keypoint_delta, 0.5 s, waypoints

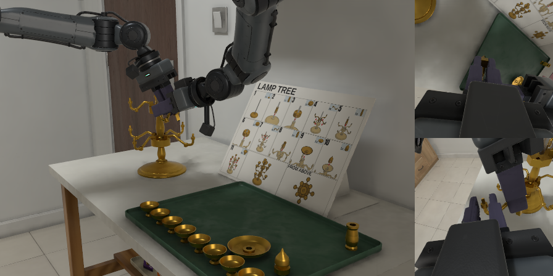R -119 217 1153, -75 37 55, 59 -1 80, 20. L -94 227 1200, 42 91 -4, 75 -37 -55, 11. Base. Camera 450, -1 25 97, 100 2 0

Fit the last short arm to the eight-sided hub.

R544477467498500497504500504 L501496501487507511502498498 B500500500
